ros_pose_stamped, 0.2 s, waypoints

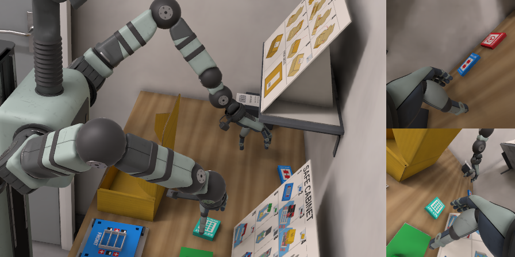R 487 -103 885, -1 0 -100, 20 98 0, 81, tips 12 -10 103, 18 89 104, 3 89 106, -11 91 103. L 593 298 851, 17 0 -99, -97 -16 -17, 64, tips 12 -1 105, 17 -77 106, 4 -78 106, -11 -78 102. Base. Camera 493 -1135 1812, -6 84 -54, 99 13 10
right_pose: {position: {x: 0.4873, y: -0.1030, z: 0.8855}, orientation: {x: -0.100, y: -0.995, z: 0.001, w: 0.004}}
right_gripper: {position: 0.0806}
right_thumb: {thumb_x: 0.0122, thumb_y: -0.0102, thumb_z: 0.1033}
right_index: {index_x: 0.0179, index_y: 0.0889, index_z: 0.1043}
right_middle: {middle_x: 0.0030, middle_y: 0.0894, middle_z: 0.1057}
right_ring: {ring_x: -0.0110, ring_y: 0.0905, ring_z: 0.1025}
left_pose: {position: {x: 0.5926, y: 0.2978, z: 0.8511}, orientation: {x: -0.759, y: 0.646, z: -0.065, w: 0.054}}
left_gripper: {position: 0.0636}
left_thumb: {thumb_x: 0.0122, thumb_y: -0.0013, thumb_z: 0.1049}
left_index: {index_x: 0.0174, index_y: -0.0771, index_z: 0.1057}
left_middle: {middle_x: 0.0036, middle_y: -0.0780, middle_z: 0.1057}
left_ring: {ring_x: -0.0106, ring_y: -0.0782, ring_z: 0.1019}
base: {forward: 0.0000, left: 0.0000, turn_left: 0.000}

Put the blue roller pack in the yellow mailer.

right_pose: {position: {x: 0.4895, y: -0.0757, z: 0.8731}, orientation: {x: -0.100, y: -0.995, z: 0.000, w: 0.002}}
right_thumb: {thumb_x: 0.0122, thumb_y: -0.0103, thumb_z: 0.1036}
right_index: {index_x: 0.0178, index_y: 0.0890, index_z: 0.1048}
right_middle: {middle_x: 0.0030, middle_y: 0.0896, middle_z: 0.1057}
right_ring: {ring_x: -0.0108, ring_y: 0.0904, ring_z: 0.1024}
left_pose: {position: {x: 0.6352, y: 0.2802, z: 0.8414}, orientation: {x: -0.756, y: 0.651, z: -0.052, w: 0.044}}
left_gripper: {position: 0.0635}
left_thumb: {thumb_x: 0.0123, thumb_y: -0.0014, thumb_z: 0.1049}
left_index: {index_x: 0.0174, index_y: -0.0773, index_z: 0.1057}
left_middle: {middle_x: 0.0037, middle_y: -0.0782, middle_z: 0.1057}
left_ring: {ring_x: -0.0105, ring_y: -0.0784, ring_z: 0.1019}
base: {forward: 0.0006, left: 0.0002, turn_left: 0.000}
